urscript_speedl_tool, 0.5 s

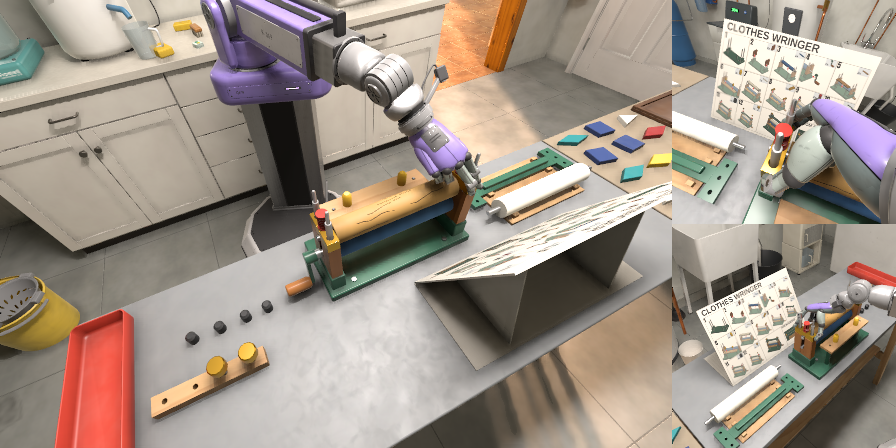R 218 416 473, 43 88 20, 41 0 -91, 79, tips 14 2 123, 24 96 121, 6 95 123, -8 28 66, -17 31 57. Base. Camera 586, -6 76 65, 100 7 0

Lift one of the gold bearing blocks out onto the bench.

speedl(in_tool([0.004, 0.000, -0.012, 0.00, 0.00, 0.00]), a=5)
rq_move(80)
set_thumb([0.000, 0.000, 0.000])
set_index([0.000, 0.000, 0.000])
set_middle([0.000, 0.000, 0.000])
set_ring([0.000, 0.000, -0.004])
set_little([0.000, 0.000, 0.000])
set_base([0.000, 0.000, 0.000])
